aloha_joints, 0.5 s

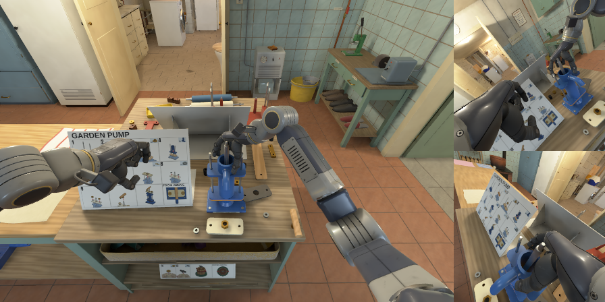R joints 11 56 -39 69 56 -77 2, 586 7 234, -20 28 -94, 81 59 0, 79, tips 15 -1 124, 23 93 126, 6 93 125, -10 39 63, -21 39 57. L joints 83 99 -89 126 68 -37 44, 459 207 330, 25 -18 -95, -92 26 -29, 20, tips 17 -23 106, 17 -72 108, 6 -43 74, -10 -40 66, -21 -39 60. Torso joints 671. Base. Head 0 43. Camera 117 1 717, 73 0 -68, 0 -100 0
[1.440, 1.723, -1.546, 2.199, 1.188, -0.652, 0.777, 0.21, 0.017, -0.023, 0.106, 0.017, -0.072, 0.108, 0.006, -0.043, 0.074, -0.010, -0.040, 0.066, -0.021, -0.039, 0.060, 0.197, 0.974, -0.686, 1.208, 0.973, -1.352, 0.027, 0.82, 0.015, -0.001, 0.124, 0.023, 0.093, 0.126, 0.006, 0.093, 0.125, -0.010, 0.039, 0.063, -0.021, 0.039, 0.057, 0.671, 0.000, 0.000, 0.000, 0.001, 0.750]

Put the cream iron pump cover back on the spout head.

[1.441, 1.724, -1.545, 2.200, 1.188, -0.652, 0.777, 0.21, 0.017, -0.022, 0.106, 0.017, -0.071, 0.108, 0.006, -0.043, 0.074, -0.010, -0.040, 0.066, -0.021, -0.039, 0.060, 0.170, 1.125, -0.631, 1.291, 0.980, -1.515, 0.207, 0.82, 0.015, 0.000, 0.125, 0.023, 0.094, 0.125, 0.006, 0.093, 0.125, -0.010, 0.040, 0.066, -0.021, 0.039, 0.059, 0.671, 0.000, 0.000, 0.000, 0.001, 0.750]
